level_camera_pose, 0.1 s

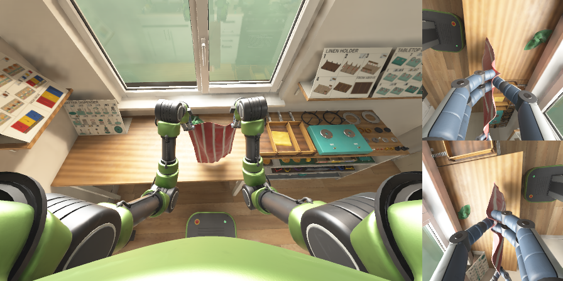R 117 540 435, -7 98 17, 0 17 -98, 0, tips 0 -5 146, 12 6 147, -12 5 147. L -102 559 431, 18 98 13, -4 -12 99, 0, tips 0 6 146, 12 -4 147, -12 -3 148. Base. Head 0 58. Camera 1816, 0 85 53, 100 0 0
R529635359493598517500517402000t500500500i500500500m500500500 L474640358518598513496488599000t500500500i500500500m500500500 B500500500 E500500

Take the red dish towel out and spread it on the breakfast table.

R530636358493599514500514401000t500531479i500474485m500475486 L473636358509599514497486599000t500488494i500510496m500511495
